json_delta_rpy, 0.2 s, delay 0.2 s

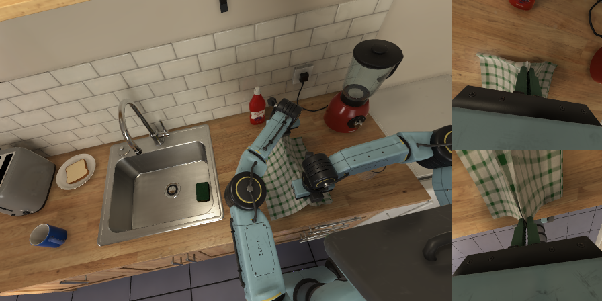R 348 30 1050, 1 -6 -100, 0 -100 6, 6. L 631 37 1049, 32 -6 -95, 1 -100 6, 4. Camera 145 257 1773, 53 1 -85, -18 -98 -13

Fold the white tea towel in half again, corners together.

{"right": {"position": {"x": 0.2, "y": -15.8, "z": 27.6}, "rotation": {"roll": -4.1, "pitch": -0.2, "yaw": 0.0}, "grip": 0.04}, "left": {"position": {"x": -0.3, "y": -16.6, "z": 26.8}, "rotation": {"roll": -4.1, "pitch": -1.1, "yaw": 0.5}, "grip": 0.00}}
